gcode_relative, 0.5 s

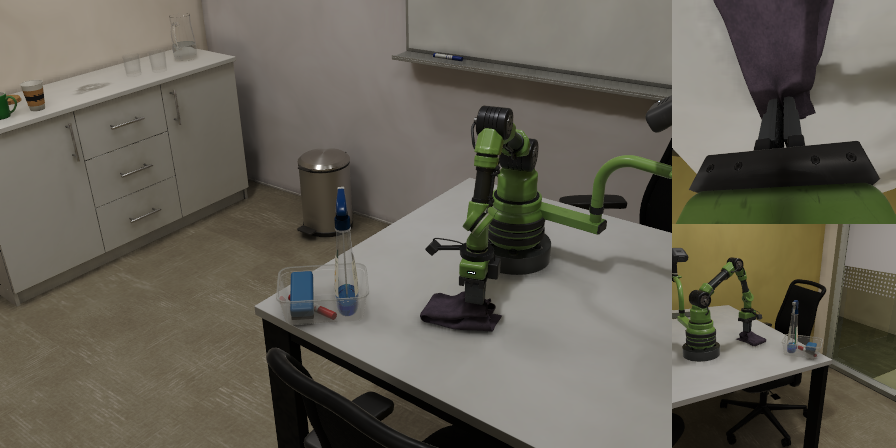R 295 79 66, 0 -1 -100, -93 -36 0, 5. Camera 1471 820 960, -64 -62 -46, -67 74 -6

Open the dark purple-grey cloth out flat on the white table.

G91 G1 X-6.1 Y8.9 Z-27.8 A0.0 B0.0 C0.0 S5.0
